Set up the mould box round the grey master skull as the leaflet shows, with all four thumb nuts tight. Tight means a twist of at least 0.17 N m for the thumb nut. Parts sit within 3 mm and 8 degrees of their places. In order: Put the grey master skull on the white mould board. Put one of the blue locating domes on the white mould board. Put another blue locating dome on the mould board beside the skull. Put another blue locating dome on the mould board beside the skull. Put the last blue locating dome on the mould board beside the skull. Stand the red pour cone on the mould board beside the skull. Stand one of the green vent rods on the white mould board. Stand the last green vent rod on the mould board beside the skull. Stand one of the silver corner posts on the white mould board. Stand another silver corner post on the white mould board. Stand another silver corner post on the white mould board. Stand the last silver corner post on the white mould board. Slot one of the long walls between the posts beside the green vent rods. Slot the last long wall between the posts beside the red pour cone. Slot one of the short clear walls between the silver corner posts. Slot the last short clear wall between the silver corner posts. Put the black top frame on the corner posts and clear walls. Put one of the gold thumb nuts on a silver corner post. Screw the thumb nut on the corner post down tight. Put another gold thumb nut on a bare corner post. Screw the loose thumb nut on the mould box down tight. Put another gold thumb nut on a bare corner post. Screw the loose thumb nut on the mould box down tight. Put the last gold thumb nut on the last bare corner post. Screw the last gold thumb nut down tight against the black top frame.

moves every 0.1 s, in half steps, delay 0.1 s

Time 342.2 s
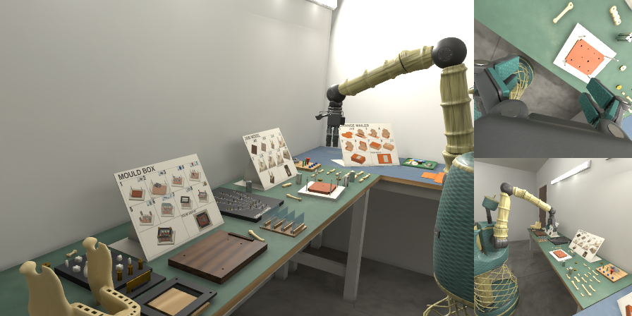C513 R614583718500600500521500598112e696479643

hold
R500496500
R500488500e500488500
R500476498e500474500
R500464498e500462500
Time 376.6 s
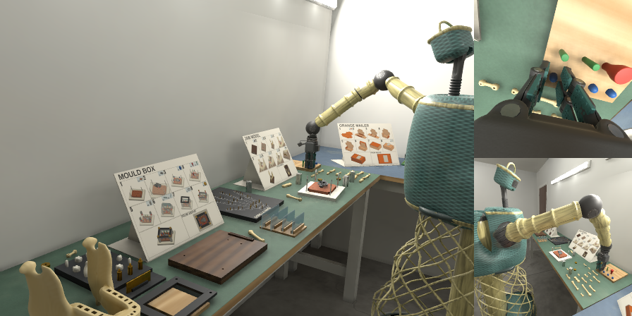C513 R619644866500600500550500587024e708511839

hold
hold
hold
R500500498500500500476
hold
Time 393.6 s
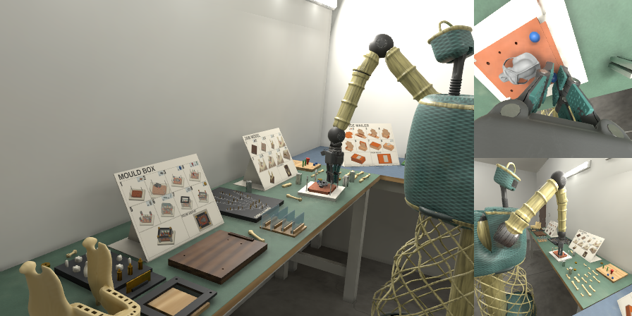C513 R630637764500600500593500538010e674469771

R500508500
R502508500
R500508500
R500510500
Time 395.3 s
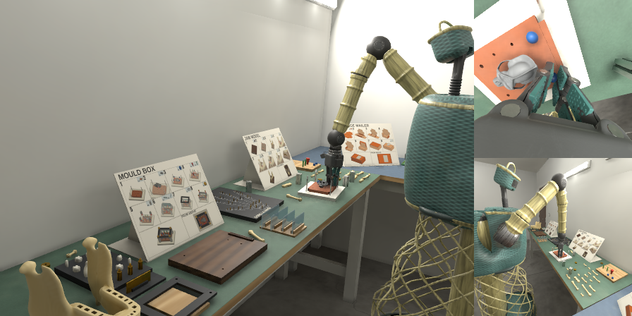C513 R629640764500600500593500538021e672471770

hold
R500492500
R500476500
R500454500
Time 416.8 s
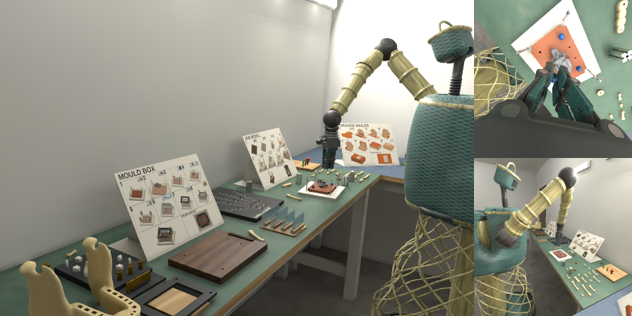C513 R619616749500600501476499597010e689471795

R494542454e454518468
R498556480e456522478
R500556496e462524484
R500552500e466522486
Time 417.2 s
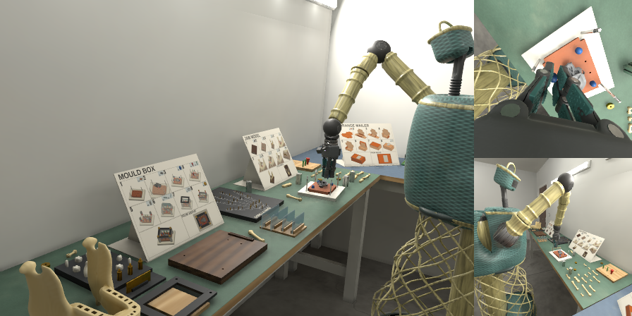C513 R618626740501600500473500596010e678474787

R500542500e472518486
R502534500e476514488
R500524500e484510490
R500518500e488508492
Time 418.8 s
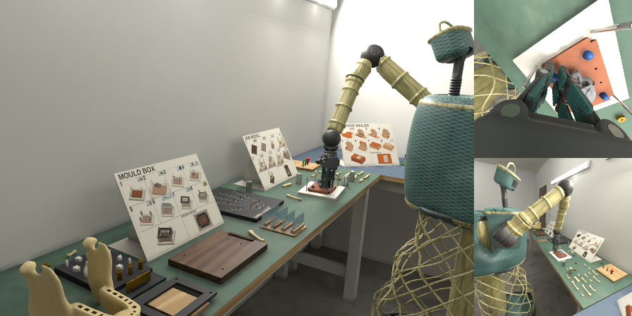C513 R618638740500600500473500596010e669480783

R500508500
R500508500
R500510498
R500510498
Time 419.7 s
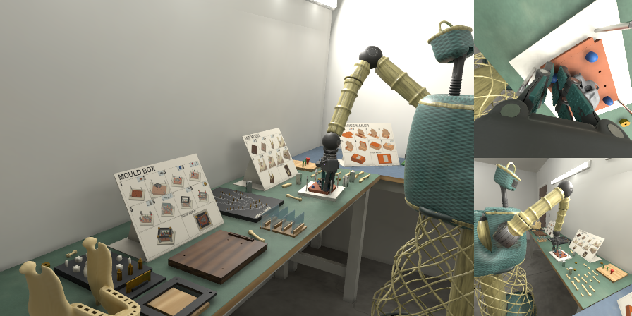C513 R618641740500600500473500596010e667482781

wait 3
R500500500500500500514
R500500500500500500511
hold
hold
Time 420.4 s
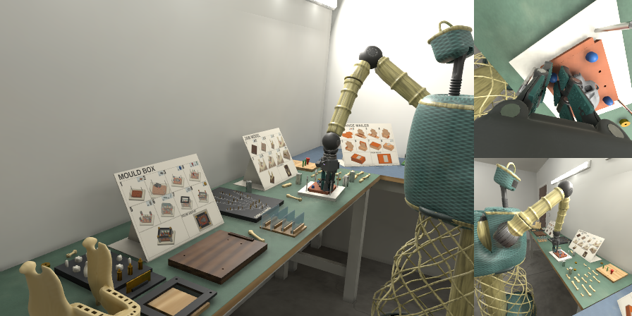C513 R618641740500600500473500596022e667482781

R500494500
R500476500
R500452500
R500428498
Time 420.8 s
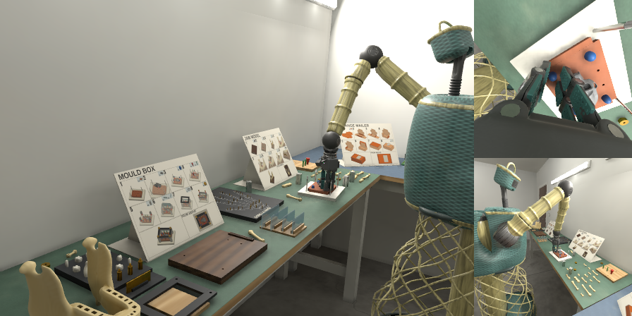C513 R618638740500600500473500596021e669481782

R500418510e560464534
R500422538500504500500e568472552
R500442568500508500500e566484560
R501468592500512500500e558498564
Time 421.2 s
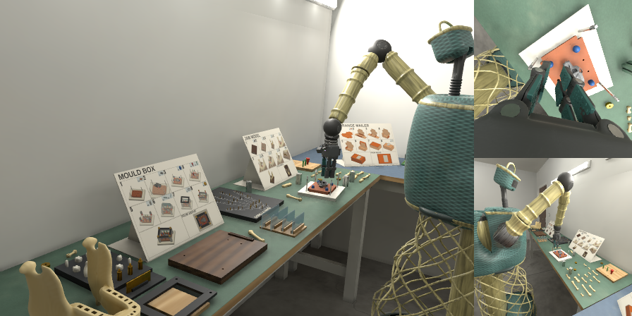C513 R618620745499600500475500597021e685472792

R501488606500514498500
R499498610500516498500
R499500610500516500500
R501500608502516500500e542514550
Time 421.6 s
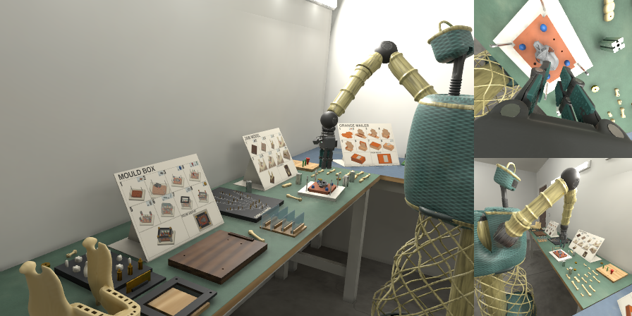C513 R618618766500600500484500599021e693474803

R501500610502518500500e540518548
R501500612502518500500e538518544
R499500610502518500500e536518540
R499500608502520500500
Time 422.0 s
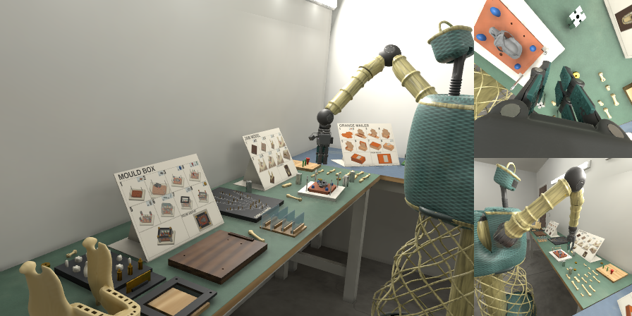C513 R619618790500600500497500600021e703478814

R501500608502520500500
R501498608502520500500
R501498608500520500500e528524536
R499500610500520500500e526530538
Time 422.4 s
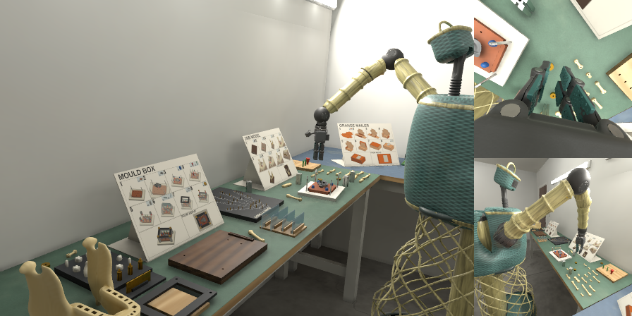C513 R619618814500600500512500599021e710482821

R499500610502518500500e520528530
R501500608502518500500e516526526
R501498606502518500500e514526526
R499498606502518500500e510528524
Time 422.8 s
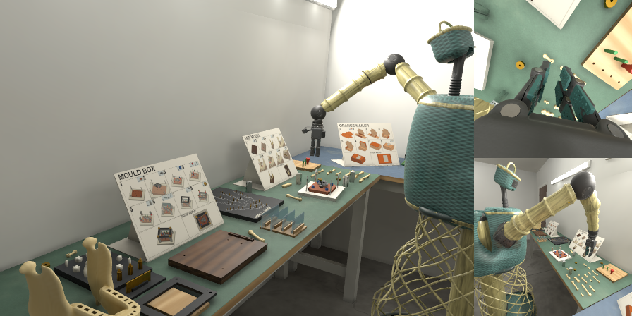C513 R619618841500600499528501596021e716491831

R499500606502518500500e506530522
R499502602502516500500e504530520
R501502592502514500500e500530518
R501502584502512500500
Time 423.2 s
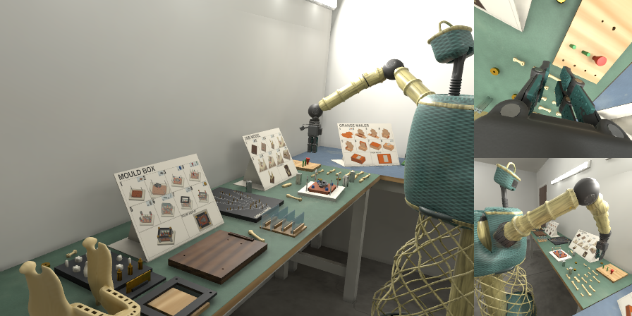C513 R619618864500600499540500592021e717498836

R500506576502512502500
R498510568502510502500
R498514560502508500500
R498516550500506500500
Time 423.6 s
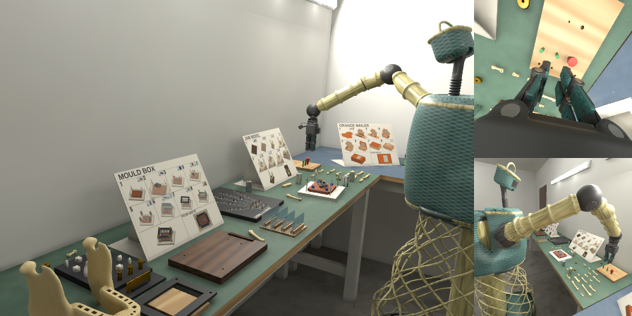C513 R620620881500600500547500588021e715504839

R500520538500504500500
R500522526
R500524516e496522508
R498520508e498516506
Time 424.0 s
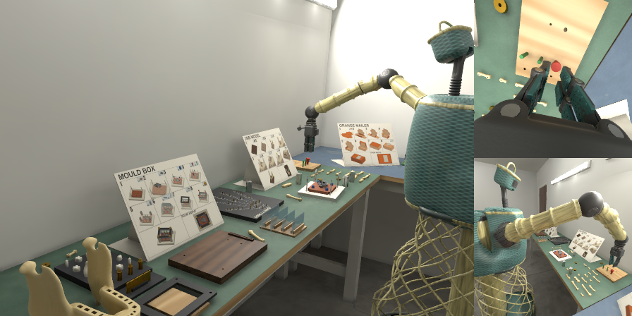C513 R620625889500600499549500587021e713510841

R500516500e498510504
hold
R500500498
hold
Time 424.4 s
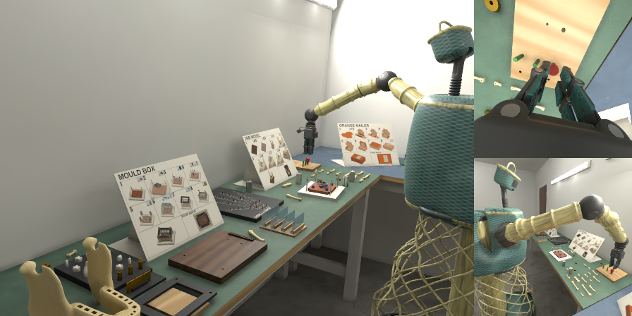C513 R619627889500600500549500587021e713512841

hold
hold
R500514500500500500513
R500528498
R500534498
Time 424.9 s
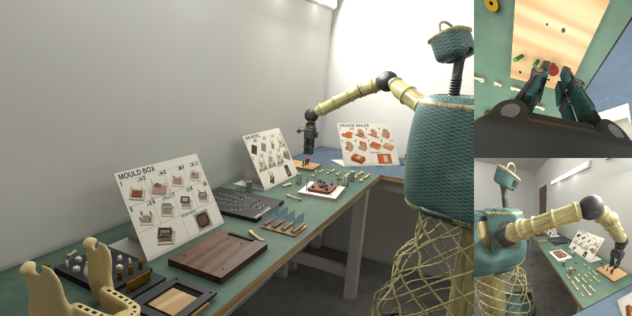C513 R619628889500600500549500587024e713512842

R500530500
R500522500
R500514498
R498506498
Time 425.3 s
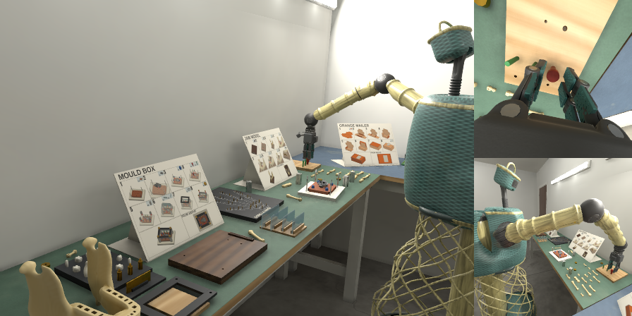C513 R620635889500600500549500587034e711516842

hold
hold
hold
R500500498500500500466
hold
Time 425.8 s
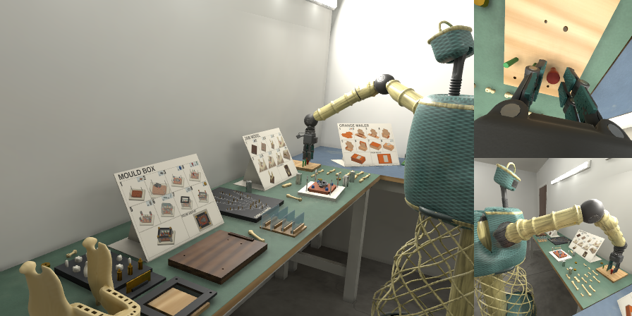C513 R619636889500600500549500587034e710516842

hold
hold
hold
R500498500
R500490500
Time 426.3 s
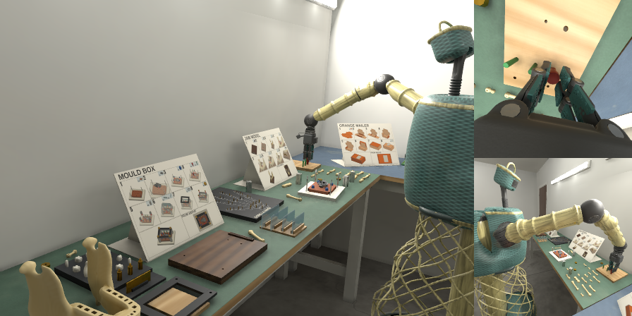C513 R619636889500600500549500587020e710516842

R500476500
R500458498
R500444498e518472494
R500428494e520468494
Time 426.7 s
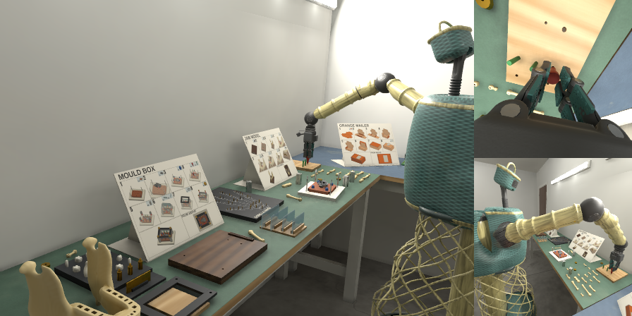C513 R619631889500600500549500587020e711513842

R500414490e522456488
R502416470e524446482
R504428436e524438476
R505448410e522438472
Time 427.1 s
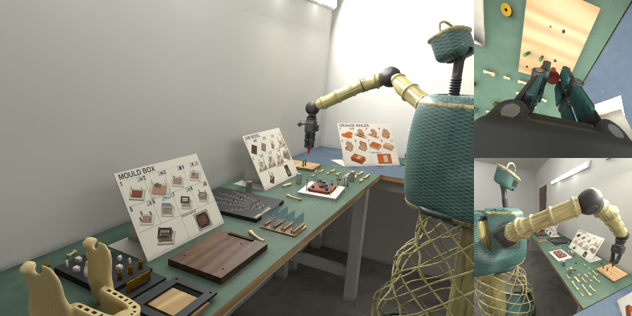C513 R619615886499600500549500587020e716504839

R505468396e518444472
R503484390500498498500e510450472
R503496388e504456470
R503500390498498500500
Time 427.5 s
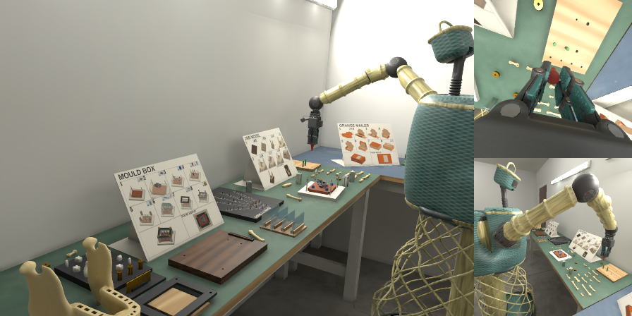C513 R621607862500600501549499587020e720488831

R505500390498498500500
R505498390
R505500388e490464468
R503500388498498500500e488468468
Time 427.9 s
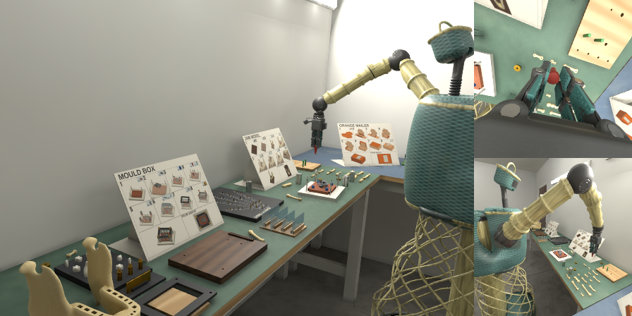C513 R622607838500600501548500588020e719479823

R505502388e484468464
R505500390500498500500e480468460
R505500388
R505498388498498498500
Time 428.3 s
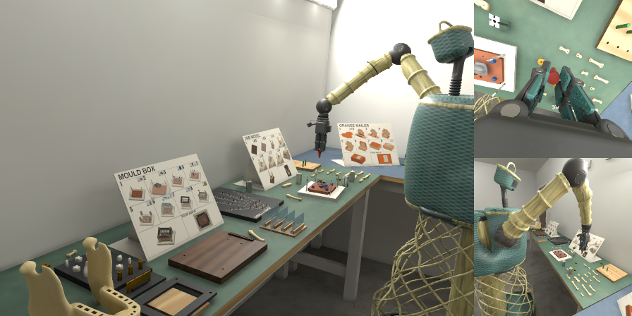C513 R623607817500600501547500588020e716474817

R503500390
R503500392498498500500e474474454
R505500390e474476452
R505500390498498500500e470476448
